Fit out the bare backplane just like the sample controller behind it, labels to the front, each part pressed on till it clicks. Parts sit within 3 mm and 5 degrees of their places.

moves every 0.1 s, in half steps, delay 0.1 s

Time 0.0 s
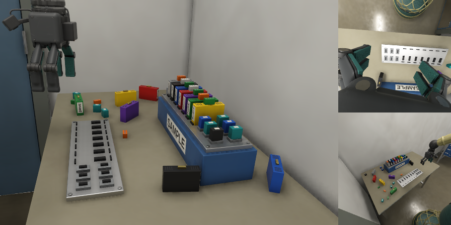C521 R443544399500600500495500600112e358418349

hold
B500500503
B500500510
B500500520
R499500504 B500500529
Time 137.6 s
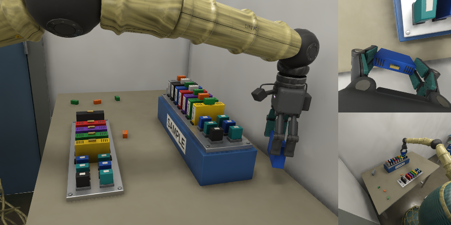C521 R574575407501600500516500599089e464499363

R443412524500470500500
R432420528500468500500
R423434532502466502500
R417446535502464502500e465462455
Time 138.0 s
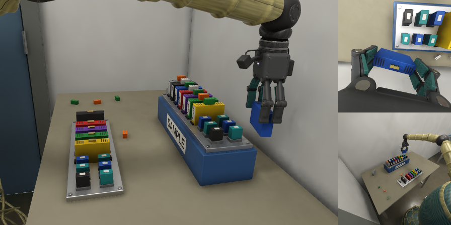C521 R561557413501600500494500600089e457487356

R412460536500462502500e466470458
R411472534500462502500e468474460
R410482536502462502500e471480463
R408490537502464502500e473486463
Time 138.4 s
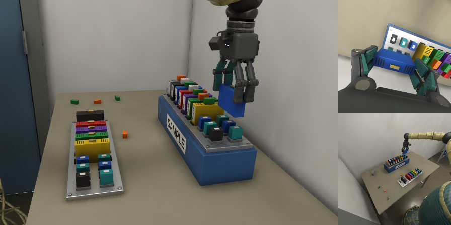C521 R542550420501600500466500594089e449479346

R406498537500464502500e476488468
R407502539500462502500e481492473
R407506543499462504500e484496478
R407508541500462502500e486498481
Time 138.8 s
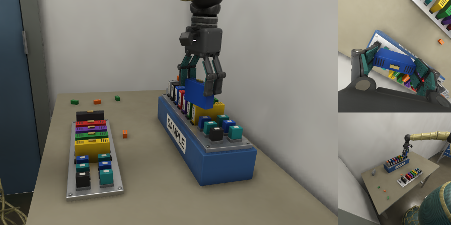C521 R522549428501600500441501581089e444476339

R409510541500462502500e487498483
R407510541502464502500e490498488
R406512545502464502500e493496492
R406514545500462502500e497498495
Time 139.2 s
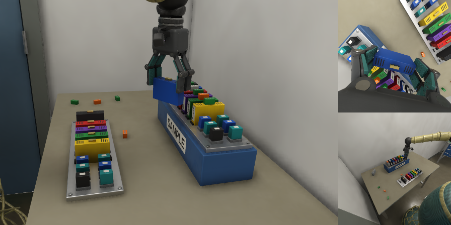C521 R502552436501600500421501562089e441475335

R409518543500462502500
R409524541502462502500
R409526540502462502500e505502505
R412526538500464502500e508504510
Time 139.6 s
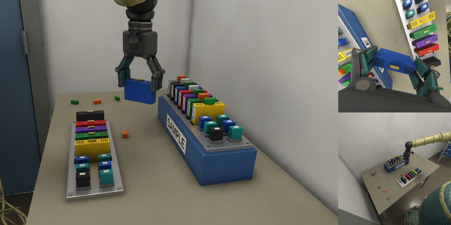C521 R483556445501600500407501537089e440474335

R414530538500464502500e511504515
R414536538502462502500e515506518
R414538538502462502500e518504522
R416542537500462500500e520506529
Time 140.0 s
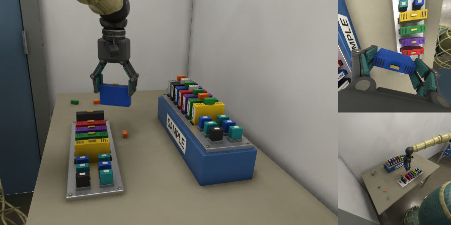C521 R464563453500600500400500510089e442474338

R421550534500464500500
R430554532502466502500
R445558525502470502500
R464560517500476502500e530526529
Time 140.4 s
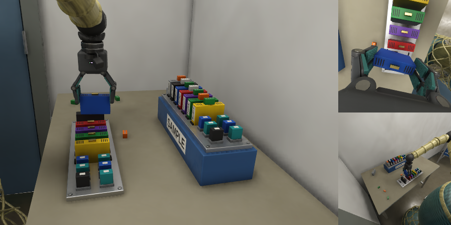C521 R448574460500600500401500483089e447475346

R479556510500484500500
R491550504502492500500
R496538501
R498524500
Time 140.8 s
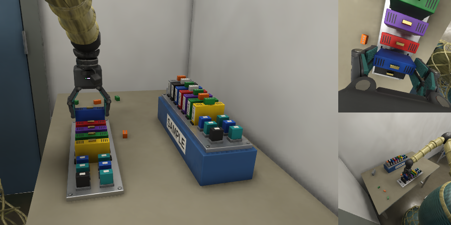C521 R444586461500600500404500473089e452480351

R498512500
hold
hold
hold
R502502500
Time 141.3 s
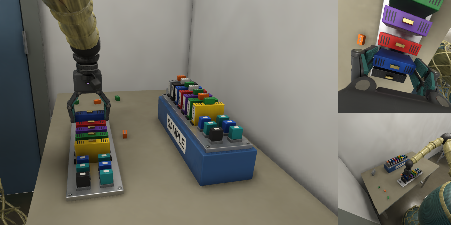C521 R443588461500600500404500473089e453481352

R502506502
R500510500
R500512500e506512501
R498512500
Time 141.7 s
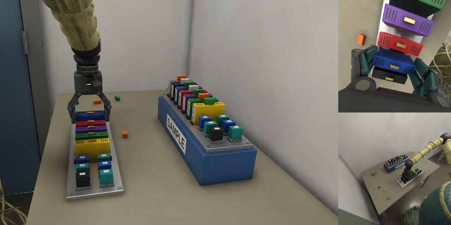C521 R444590461500600500404500473089e453482352

R498514500
R498514502
R498514502
R498514500
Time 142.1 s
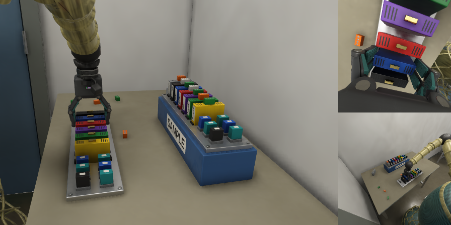C521 R444592461500600500404500473089e454483353

R498514502
hold
hold
R498508502
R498502500500500502514
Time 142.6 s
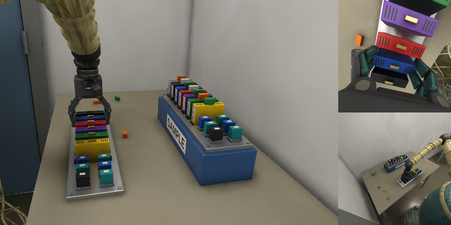C521 R444592461500600500404500473089e454483353

R498502500500500502510
hold
hold
R500496500
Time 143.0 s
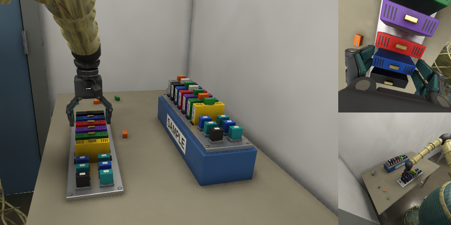C521 R444592461500600500404500473100e454483353

R500482500
R500468502e492488492
R497458505500502500500e489484494
R493458513500504500500e491480504
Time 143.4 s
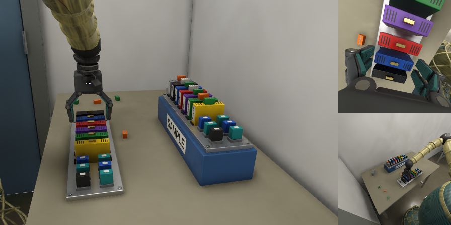C521 R444588461500600500404500473100e453482352

R482462537500508500500e499472534
R470470563498514500460e510468568
R461484584498518500460e516470596
R457496593500518500460e517474608
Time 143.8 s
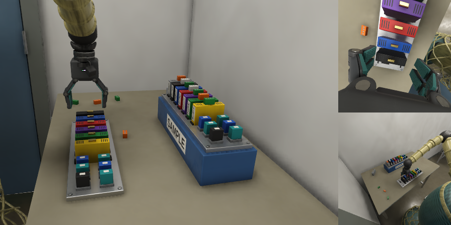C521 R439580471500600500402500481085e453476359

R453500594502516500473e512478613
R453502594502516500500e508480614
R452500598502518500500e503484615
R451502600502518500500e499488616
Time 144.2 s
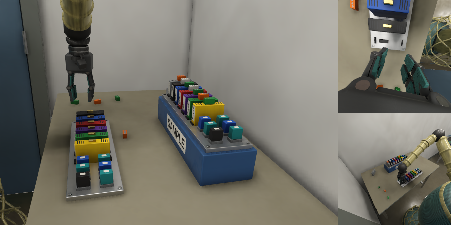C521 R429580491500600500400500494046e455470384

R454504598500516500500e495492616
R454508596500516500500e492496613
R453514594502518500500e486498610
R453518592502518500500e483502607
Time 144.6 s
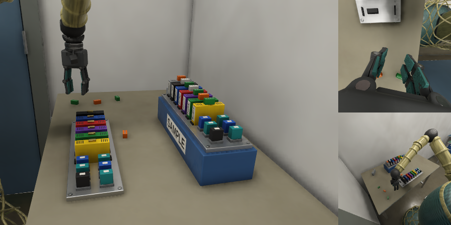C521 R418581513500600499400500507046e454468410

R458524589502518500500e482508602
R464532582502516500500e483514595
R471536565502514500500e487518579
R479538549502510498500e489518559
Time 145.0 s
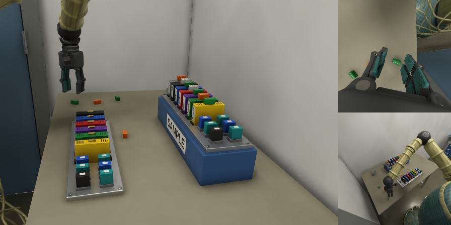C521 R409587531500600499402500520046e450470433

R490532526502506498500
R495522511502504500500
hold
R500502500
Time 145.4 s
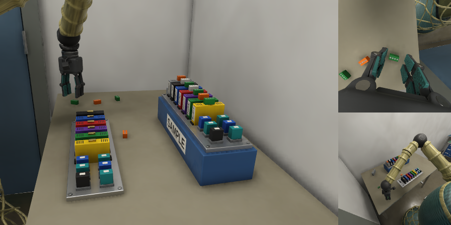C521 R407593536500600500403500524046e448473442

hold
hold
R500514498
R500526498
R500532500
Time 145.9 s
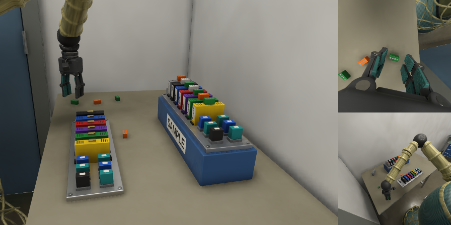C521 R407594536500600500403500524046e448473443

R502530500e506516511
R500522498e507514508
R500514498e503508505
hold
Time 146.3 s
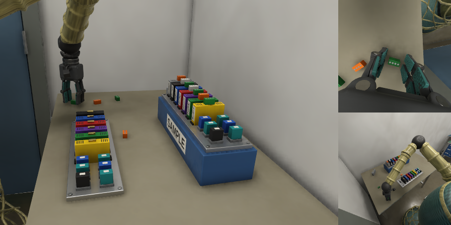C521 R407601536500600500403500524046e449476445

hold
R500500500500500500460
R498500500500500500460
R498500500500500500460
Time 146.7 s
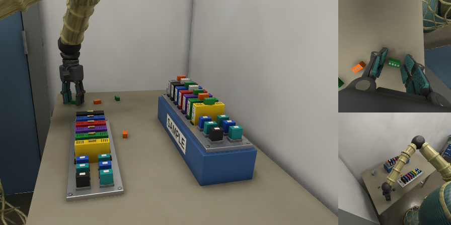C521 R407601536500600500403500524041e449477445

R500500502500500500490
R500498500500500500490
R500486500500500500490
R500472500
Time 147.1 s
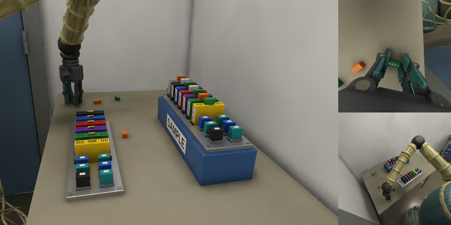C521 R407601536500600500403500524029e449477445

R500464500
R498464500e497486485
R498478500e500494490
Re501500496
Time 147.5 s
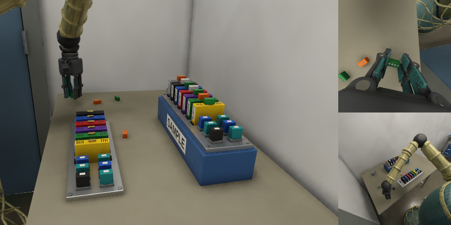C521 R407594536500600500403500524029e448473442

hold
hold
R504486493500498500500
R508472481500496500500
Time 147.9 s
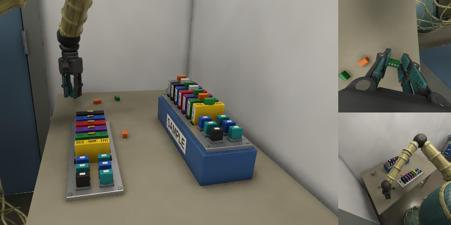C521 R407593536500600500403500524029e448473442

R518464457500492500500e510482445
R525464434500490500500e517482422
R534468417500488500500e519484404
R539476408500488500500e517488395
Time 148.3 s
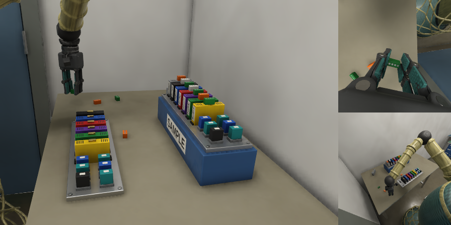C521 R411586525500600501402500518029e450469430

R540482402498488500500e516494389
R539484398498488500500e513496386
R538488400498490500500e506498387
R540490402498490500500e503502386
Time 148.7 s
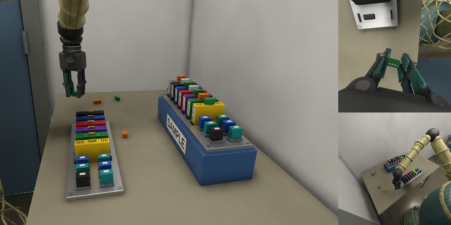C521 R420582503500600501400500509029e454467406

R540490402498488502500e499508385
R540492402498488502500e495508384
R538494400498490500500e489512383
R540492402498490500500e481516381
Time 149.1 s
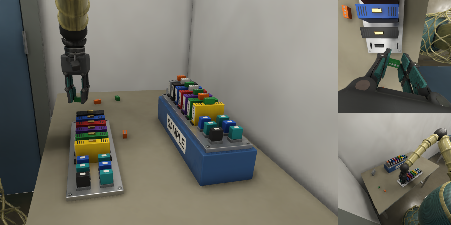C521 R429580482499600501400499501029e454469380

R542492403498488500500e477520382
R542494403498488500500e472524383
R542496403498488500500e468526386
R539498404498488500500e463530389
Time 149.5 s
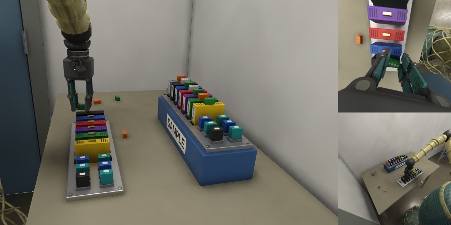C521 R438579461499600501400499492029e449473353

R540500402498490500500e458534393
R540502400498490498500e452540393
R540502402498488498500e449542399
R539500408498488500500e448542409
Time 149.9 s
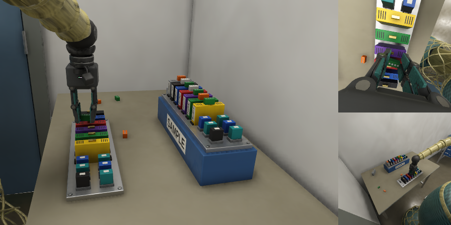C521 R447579439500600501401500484029e440482328

R536498418498490500500e451538424
R532500427496490499500e457534435
R525500444498490500500
R519502461498492500500
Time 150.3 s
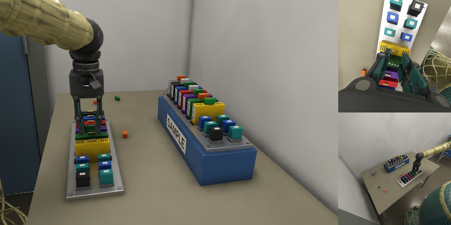C521 R454579422500600501403500475029e429491310

R511506480
R503510495
R500508502
hold
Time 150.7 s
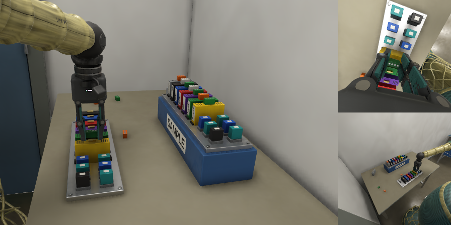C521 R456580418500600500404500473029e426494305

hold
hold
R502502502
R502504500
R502508500
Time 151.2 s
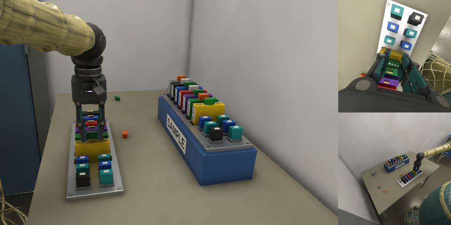C521 R456581418500600500404500473029e427494306

R500510500
R498512502
R498512502
R500512500
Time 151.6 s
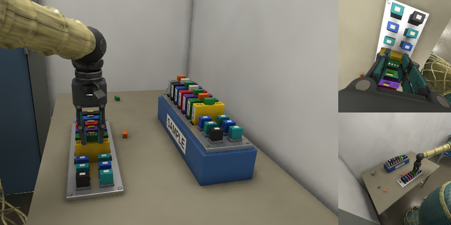C521 R456583418500600500404500473029e427494306

R500512500
R500512502
hold
hold
R500506502
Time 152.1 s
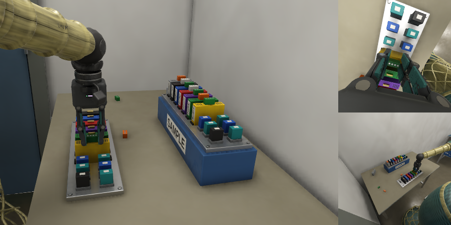C521 R456584418500600500404500473029e427494306

R500502502500500500515
R500500502500500500513
hold
hold
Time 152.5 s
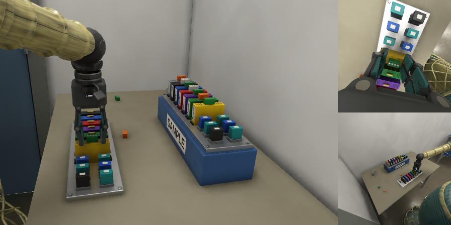C521 R456584418500600500404500473042e427494306

hold
R499498506
R497498512
R496508509e509504506
R497516505e508510502
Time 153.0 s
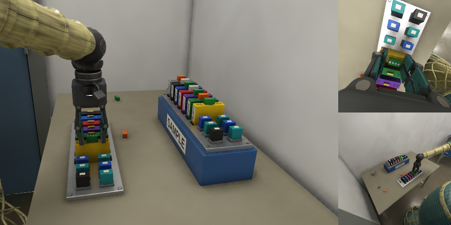C521 R456583420500600500404500473042e428493307

R498500502e502504500
R500478502
R500462502
R501456504500496500500
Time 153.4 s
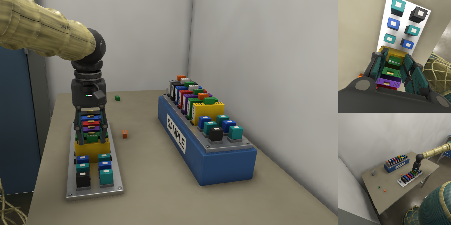C521 R455583420500600500404500473042e428494307

R505470515500480500500
R512488529500464500504
R520500547500452502500e540490543
R525500563500442500500e552490563
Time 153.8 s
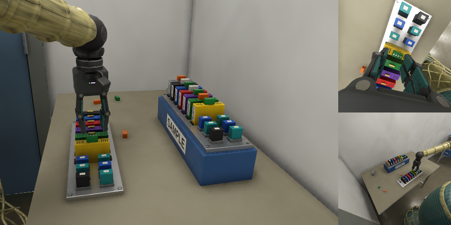C521 R457577423500600500409500459042e429490310

R527502572500438500500e555488567
R527504573500438500500e552492569
R527508573500438498500e551498568
R526512575502436498500e550502572
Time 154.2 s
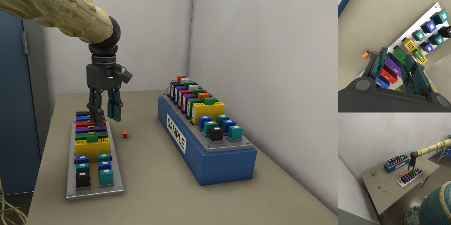C521 R462577438499600499436499424046e441488324

R528518578502436500500e551508575
R528526576500438500500e550516572
R528534570502440498500
R522540560502446498500
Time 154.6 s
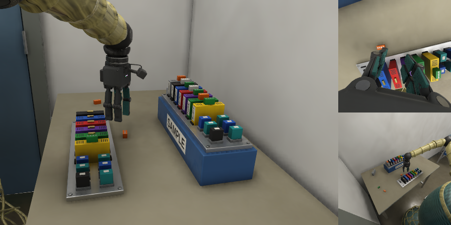C521 R468581454499600499478499402046e452489341

R515544544502456498500
R512542529500468498500e524528530
R507534514500482498500
R503524505502492500500
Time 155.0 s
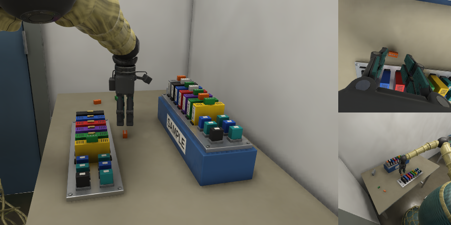C521 R472590465500600499512499401046e459494352

R500512500
hold
R500500500
hold
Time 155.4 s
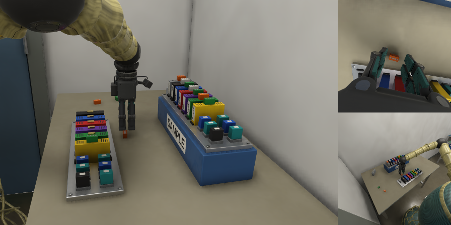C521 R473593465500600500516500401046e460496352

R500502500
R500512500
R500524500
R500530500
R500530500
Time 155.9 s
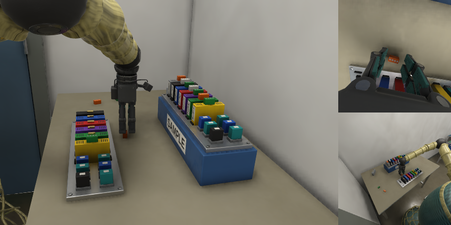C521 R473597465500600500516500401046e460497353

R500524502e505514503
R500514502e505514505
R500506502
hold
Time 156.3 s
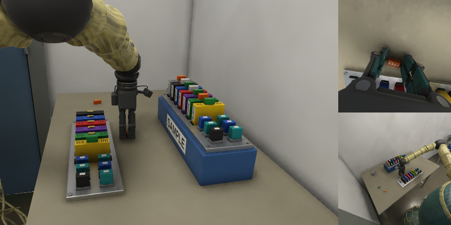C521 R473601465500600500516500401046e461500354

hold
R498500500500498500460
R498500500500498500460
R500500502500500500460
